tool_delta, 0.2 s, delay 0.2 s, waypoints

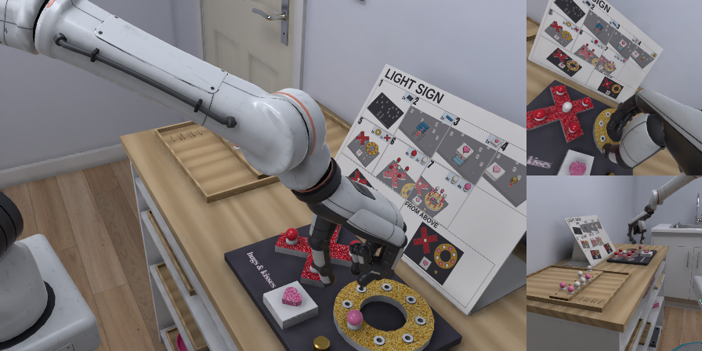R 126 537 559, -7 100 -3, 96 7 27, 31, tips 21 40 177, 33 92 178, 9 92 178, -14 57 93, -31 56 83. Base. Camera 639, 0 54 84, 100 0 0

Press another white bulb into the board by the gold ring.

R551503494500500500501t500500500i500500500m500500500r500500500l501500500 B500500500
